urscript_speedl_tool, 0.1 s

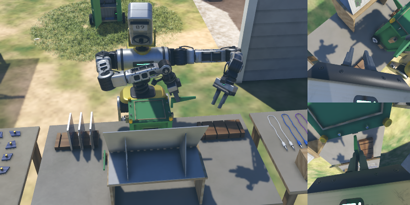R 123 1029 1385, 34 94 3, -9 0 100, 7. L 314 1004 1305, -38 86 -33, -65 0 76, 30. Base. Camera 1334, 0 61 80, 100 0 0

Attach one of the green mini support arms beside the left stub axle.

speedl(in_tool([0.022, -0.007, 0.071, -0.02, -0.01, -0.05]), a=5) # right
rq_move(255) # right
speedl(in_tool([0.000, 0.000, 0.000, 0.00, 0.00, 0.00]), a=5) # left
rq_move(186) # left
set_base([0.000, 0.000, 0.00])
